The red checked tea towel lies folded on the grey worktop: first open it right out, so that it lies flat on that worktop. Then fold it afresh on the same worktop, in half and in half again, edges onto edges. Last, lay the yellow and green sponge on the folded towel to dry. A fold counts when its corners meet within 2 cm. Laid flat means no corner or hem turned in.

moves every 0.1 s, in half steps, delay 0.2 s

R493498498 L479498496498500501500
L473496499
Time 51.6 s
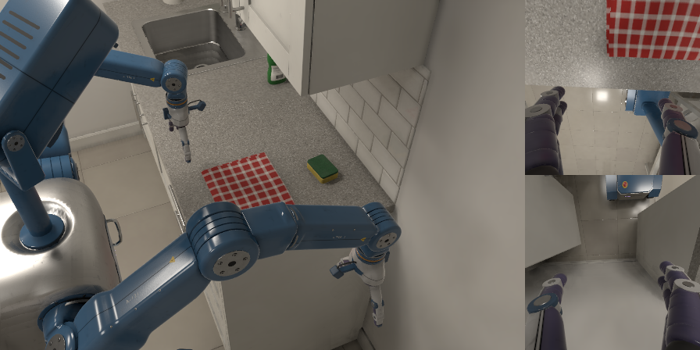C547 R549745397500600500462500592126t500425646i512574647m488574647e474656366 L433753532495600501537503407126t500575645i512426647m488426647e354672517

L478498505500504500500
L484502513506512498500
L491506520512520496500
L495508529518530493500
L503508539525540493500
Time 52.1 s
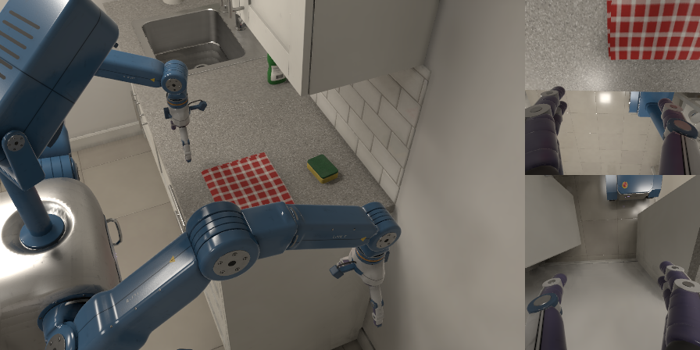C547 R550745398500600500462500592126t500425646i512574647m488574647e474657366 L433754535496600505530506405126t500575645i512426647m488426647e354673518

L511506545528550493500
L519502549533562494500
L527498550538572493500
L538494547545582495500
L547490539549590497500
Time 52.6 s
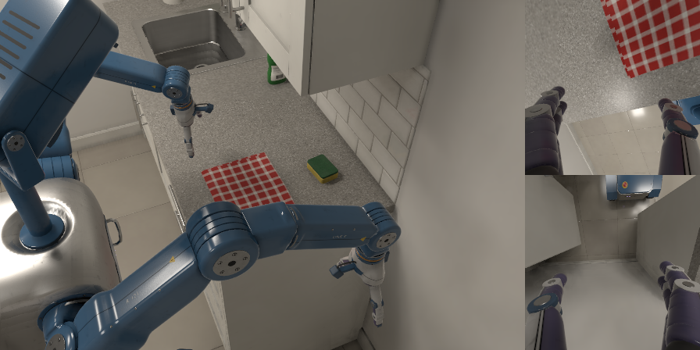C547 R550745397500600500462500592126t500425646i512574647m488574647e474657366 L443755547511595529485531406126t500575645i512426647m488426647e355673518

L555486527553598499500
L563482511558606502500
L566480490562614507500
L565482468563616508500
R495498497 L562480455562610504500
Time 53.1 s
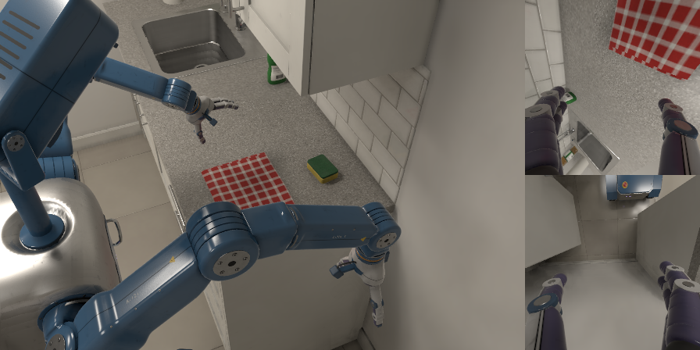C547 R550745398500600500462500592126t500425646i512574647m488574647e474657366 L463752553546576546426561472126t500575645i512426647m488426647e357675519

L550478454549590494500
L541476452534576488500
L522484451520566489500
L507498445519566495500
L499490473523574494500
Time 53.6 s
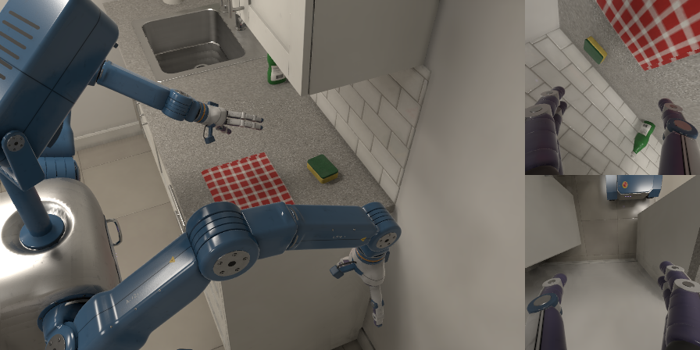C547 R550745397500600500462500592126t500425646i512574647m488574647e474657366 L481748539577559523439558554126t500575645i512426647m488426647e360675520

L472496440521596504500
L434524443530596525500
L392564471542578546500
L373578518550562555500
L367572536549558558500
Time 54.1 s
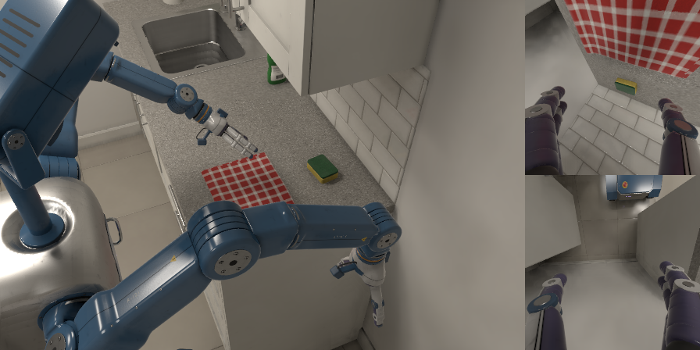C547 R550745397499600500462500592126t500425646i512574647m488574647e475656366 L478757527570569482488536592126t500575645i512426647m488426647e365674520

L378554540541554551500
L386540540533550548500
L393530543526542545500
L400520545524534542500
L410510544520526538500
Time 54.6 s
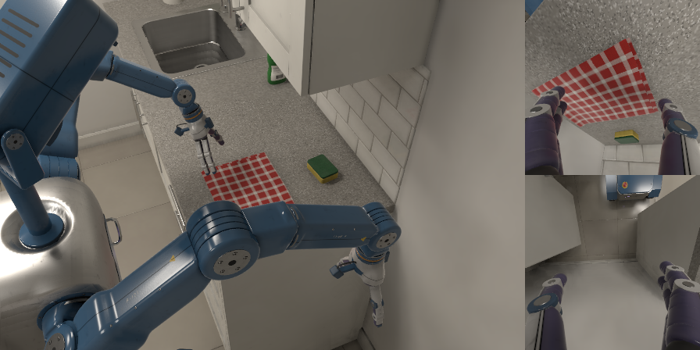C547 R550745397499600500462500592126t500425646i512574647m488574647e475656366 L452773538527595487521508597126t500575645i512426647m488426647e366675520

L421502538518520532500
L436498529513516526500
L451496519508510519500
L463494509504506512500
hold
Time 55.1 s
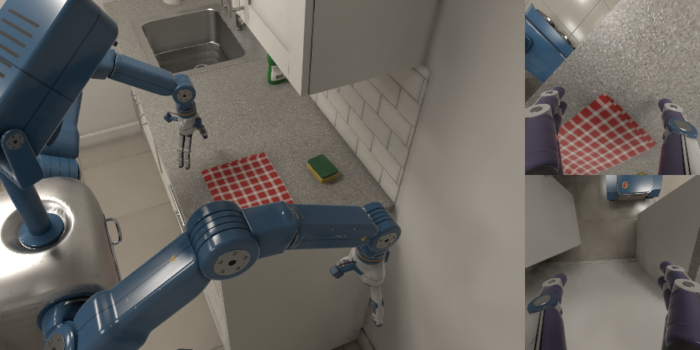C547 R550745397500600500462500592126t500425646i512574647m488574647e475656366 L437776548501600498537501593126t500575645i512426647m488426647e368674520

L482494497
hold
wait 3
L481494495
L479492494
hold
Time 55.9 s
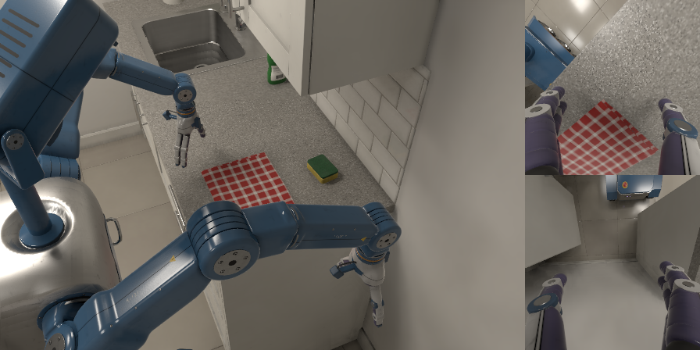C547 R550745397499600500462500592126t500425646i512574647m488574647e475656366 L436776549500600499538501592126t500575645i512426647m488426647e368674520

hold
hold
L491494495500488500500t500495500i500506500m500506500
L499492493500476500500t500488500i500512500m500512500
L512490490502462499500t500488500i500512500m500512500
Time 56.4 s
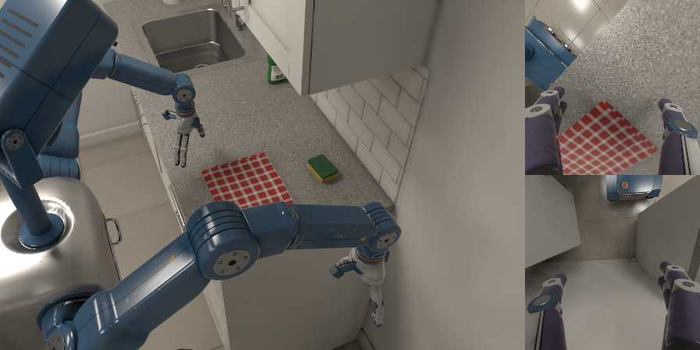C547 R550745397500600500462500592126t500425646i512574647m488574647e475656366 L436775548500600499538501593126t500575645i512426647m488426647e367674520

L521488488502450499500t500490500i500511500m500511500
L526488487502446496500t500493500i500511500m500511500
L527488489501444494500t500494500i500511500m500511500
L527488489499444496500t500495500i500511500m500511500
L525488490499444496500t500494500i500511500m500511500
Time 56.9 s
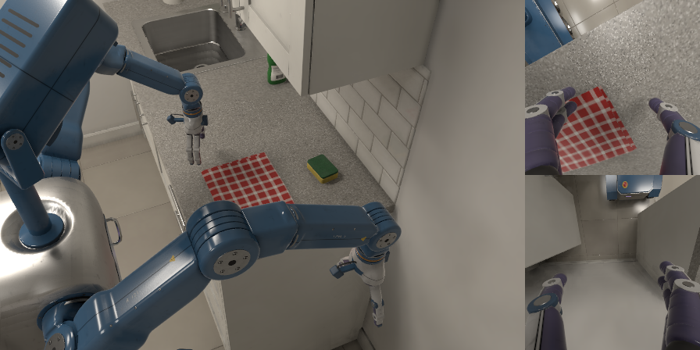C547 R550745397500600500462500592126t500425646i512574647m488574647e475656366 L444774547502600501500499600098t500560646i512444647m488444647e378668517

L527488489501446494500t500493500i500511500m500511500
L527488489501444494500t500492500i500511500m500511500
L527488489499444496500t500491500i500512500m500512500
L528488490498444494500t500491500i500505500m500505500
L528488490498444494500t500491500i500505500m500505500
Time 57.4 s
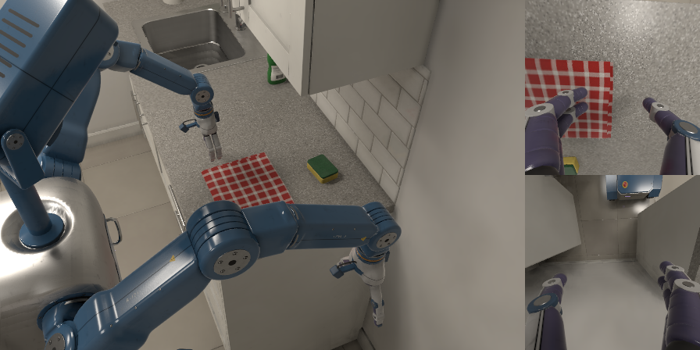C547 R550745397500600500462500592126t500425646i512574647m488574647e475656366 L454772545505600503452500588073t500550646i512460647m488460647e389663512

L528488490498444494500t500491500
L528488490498444494500t500499500i500501500m500501500
L531486490499444493500t500495499i500507499m500507499
L530488489498444494500t500495500i500501500m500501500
L531490490497444493500t500492499i500505499m500505499
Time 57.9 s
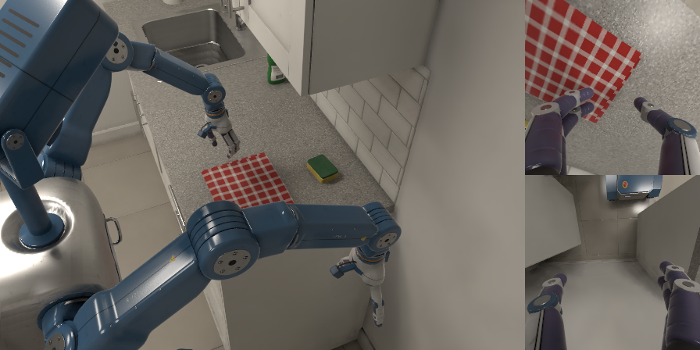C547 R550745397500600500462500592126t500425646i512574647m488574647e475656366 L465769543509600504417505555057t500540646i512466647m488466647e399661508

L532490492497444493500t500497500i500498500m500498500
L532488492497444493500
L531488490497446493500
L531488490495444491500
L531488490495444491500
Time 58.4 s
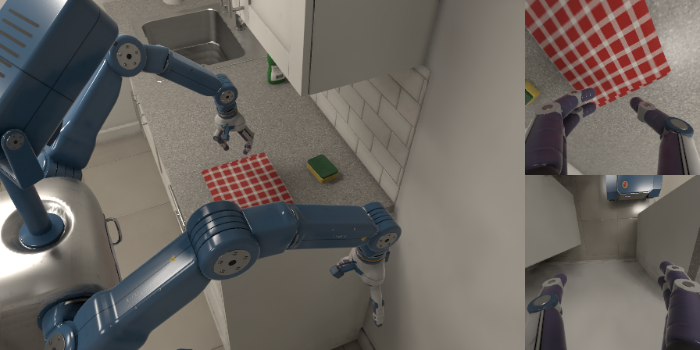C547 R550745397500600500462500592126t500425646i512574647m488574647e475656366 L475767541512599507401511509049t500534646i512468646m488468646e407660502

L529490492495446491500
L532490492495446491500
L532490492495446491500
L532488492494444492500
L531488490492446491500
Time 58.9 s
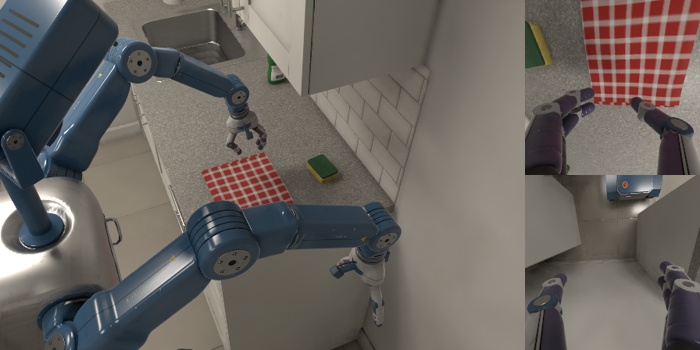C547 R550745397500600500462500592126t500425646i512574647m488574647e475656366 L486765539515598509410518461050t500534646i512467646m488467647e414660497

L531490490492446491500
L532490492494446489500
L532488492494446489500
L532488492492446491500
L532490492491446489500
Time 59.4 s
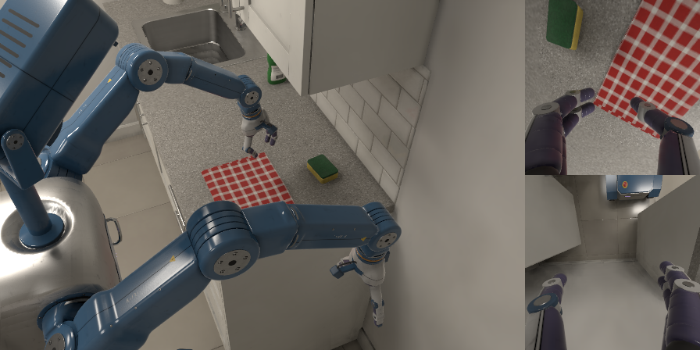C547 R550745397500600500462500592126t500425646i512574647m488574647e475656366 L496763537519598511440520423050t500534646i512467646m488467647e421662493

L534490491491446489500
L534490491491446489500
L534490491491446489500
L530494489490448490500
L527496486490446490500
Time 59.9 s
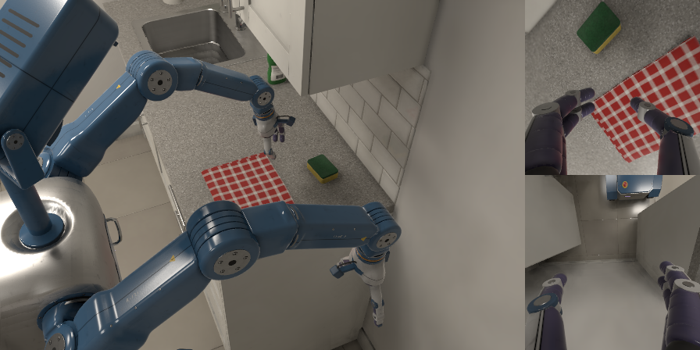C547 R550745397500600500462500592126t500425646i512574647m488574647e475656366 L506761535522597512484516403050t500534646i512467646m488467647e427666489

L526496484490446490500
L526496484490446490500
L522500482488446492500
L516506482487448493500
L509510482488458494500
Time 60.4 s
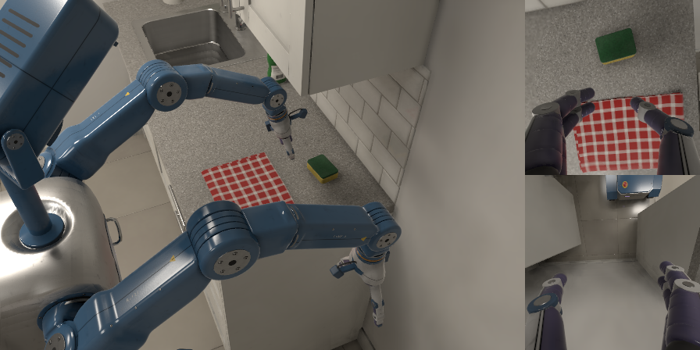C547 R550745397500600500462500592126t500425646i512574647m488574647e475656366 L516760532524596514531506405050t500534646i512467646m488467647e432670485

L499514483490470498500
L487516484494484502500
hold
hold
L470522485497500505500
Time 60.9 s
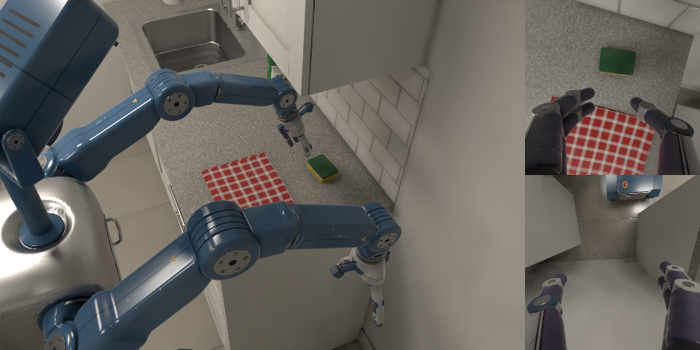C547 R550745397500600500462500592126t500425646i512574647m488574647e475656366 L522758531526595515557497418050t500534646i512467646m488467647e435674484

hold
L469524484
hold
Re531558513 Le524572504
R493508498e531566513 L469532484e524580504
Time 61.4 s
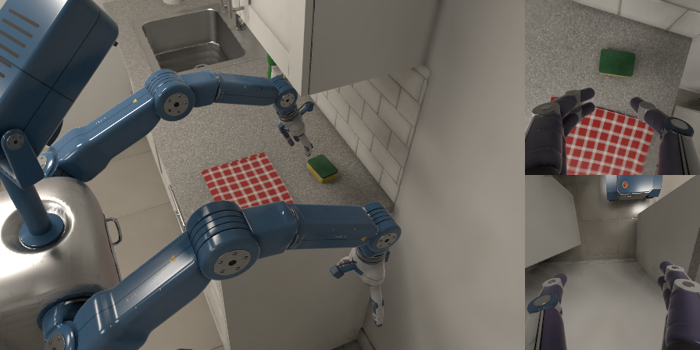C547 R550745397500600500462500592126t500425646i512574647m488574647e475656366 L522758531527595515557497418050t500534646i512467646m488467647e435674484

R493522498e531578513 L470546485e524594504
R493538498e531590513 L472562484e525606503
R496550498e534598514 L473574486e527616504
R496548498e534596514 L476568486e525612503
R495538497e531592513 L474560487e524606504
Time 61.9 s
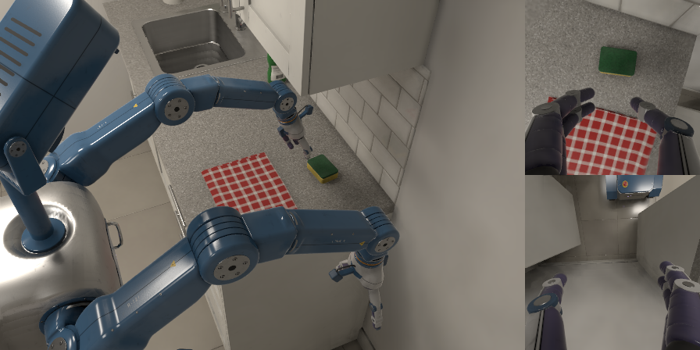C547 R549751397500600500462500592126t500425646i512574647m488574647e475663366 L522763531526595515557497418050t500534646i512467646m488467647e435681484

R495534497e530590512 L473556486498500504500e522604502
R493534498e530592512 L472556484e522604502
R493538498e530594512 L473558486e523608502
R496540498e528594513 L477558488e522610502
R496540498e530594512 L478556489e522608502
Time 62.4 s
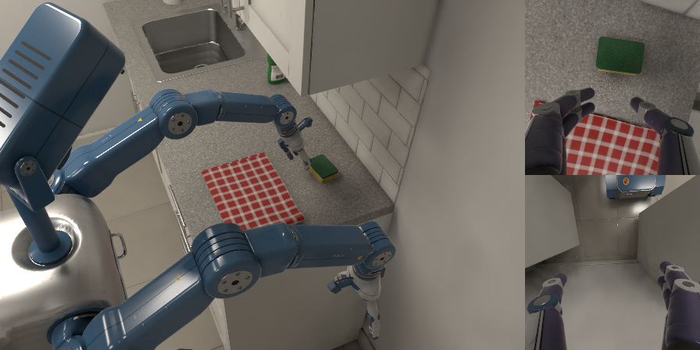C547 R549762397500600500462500592126t500425646i512574647m488574647e475673366 L522774531527595515557497418050t500534646i512467646m488467647e435691484

R495534497e527590511 L478550489e522604502
R493522498e526584510 L477538488e520598502
hold
hold
hold
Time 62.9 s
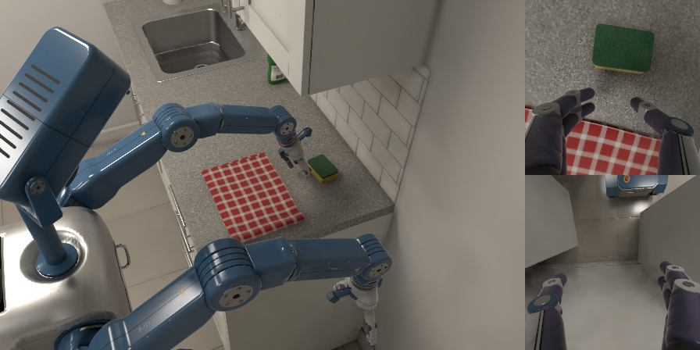C547 R550770397500600500462500592126t500425646i512574647m488574647e475682366 L523783531526595515557497418050t500534646i512467646m488467647e435700484

hold
hold
L480522491500500503500
L482528491500500500500
L487534493503500497500
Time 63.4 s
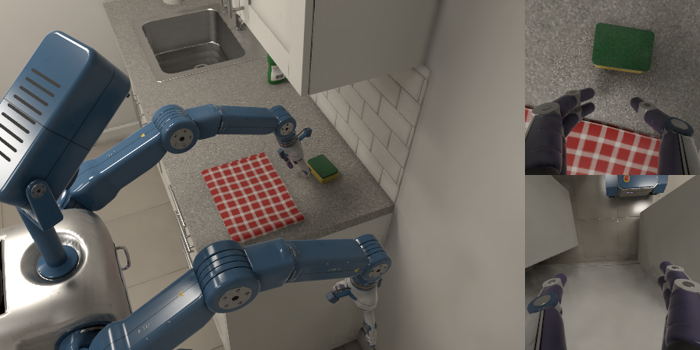C547 R550770397500600500462500592126t500425646i512574647m488574647e475682366 L523783531526595515557497418050t500534646i512467646m488467647e435700484

L492536496505502496500
L495534497505502493500
L499530498505502493500
L500522500505500493500
L500516500505500493500
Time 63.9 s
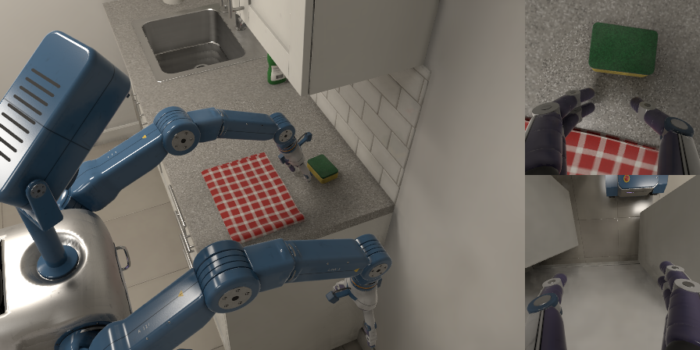C547 R550770398499600500462500592126t500425646i512574647m488574647e475682366 L525788532532593518555497417050t500534646i512467646m488467647e436702484

L500512500504500492500
L500512500504500492500
L500510500504500492500
L500512500505500493500
L500514500505500493500
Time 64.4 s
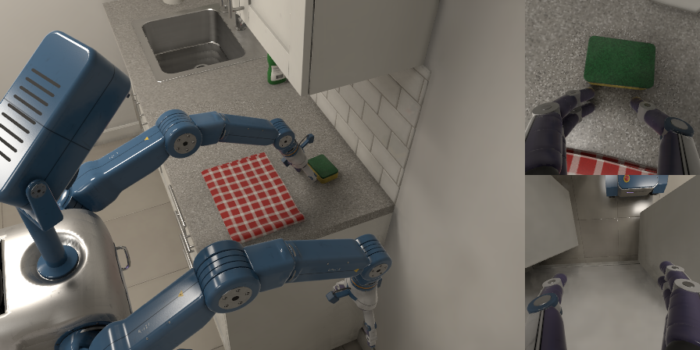C547 R550770397500600500462500592126t500425646i512574647m488574647e475682366 L530790535540589523555496417050t500534646i512467646m488467647e437704484

L501514502504500492500
L501516502504500492500
L500518500502500493500
L502520499502500493500
L500522497503500495500
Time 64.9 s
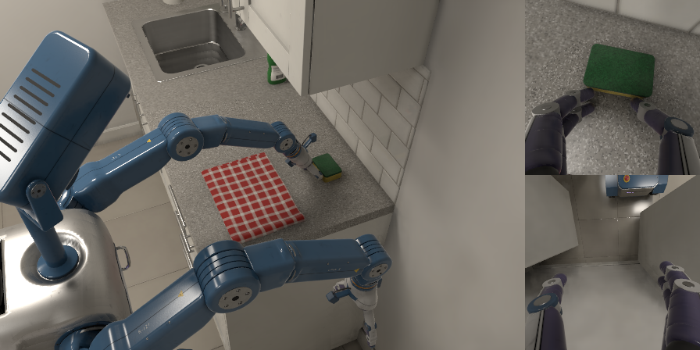C547 R550770397500600500462500592126t500425646i512574647m488574647e475682366 L535790537548584527554496416050t500534646i512467647m488467646e438708484

L493524495502500496500
L487524493
L478524489498500501500
hold
hold
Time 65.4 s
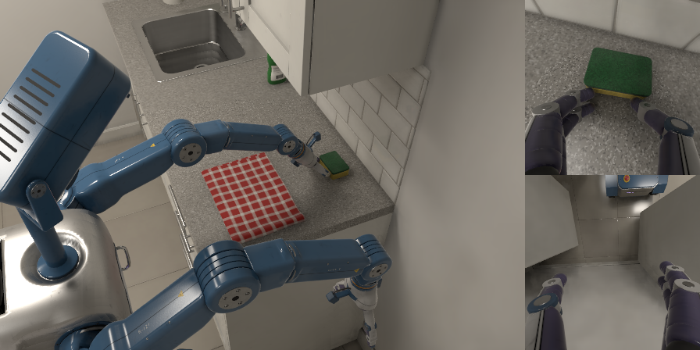C547 R550770397500600500462500592126t500425646i512574647m488574647e475682366 L541790540554579529554494416050t500534646i512467647m488467646e439713485

L469526484
L468526482496500508500t500506500i500494500m500494500
L458516480494498512500t500518500i500482500m500482500
L447500476491496518500t500530500i500471500m500471500
L430486474488494523500t500535500i500468501m500468501
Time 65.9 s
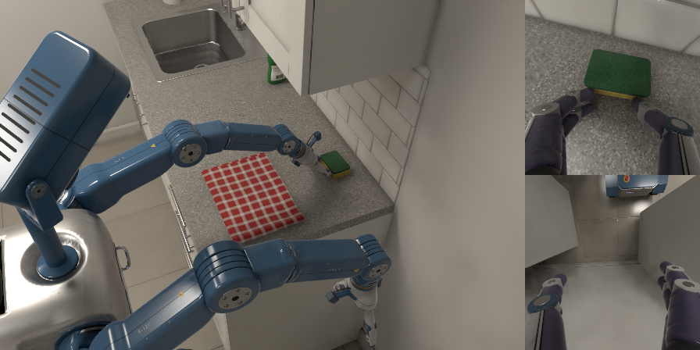C547 R550770397500600500462500592126t500425646i512574647m488574647e475682366 L541789540555578530554494416055t500537646i512465647m488465647e439711484

L418480471483494527500i500478500m500478500
L412486471483492527500t500513499i500488500m500488500
L412496474484492525500t500505499i500493499m500493499
L410504478486490524500
L407508477486488521500
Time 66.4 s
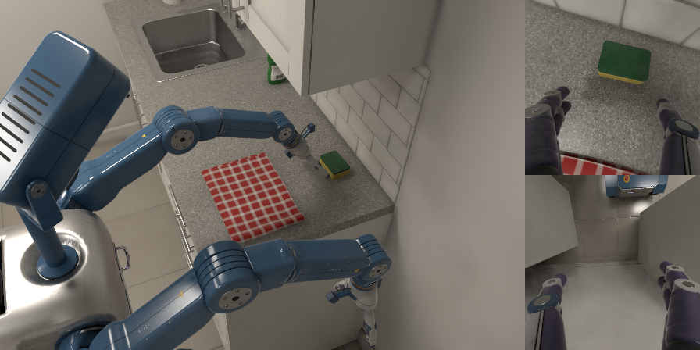C547 R550770397499600500462500592126t500425646i512574647m488574647e475682366 L529780536542587525559495419126t500574646i512430647m488430647e433696484

L404510480488486520500
L404508483489486519500t500499500
L410502490490486516500t500499500
L411500492491484515500
L411502495491484515500
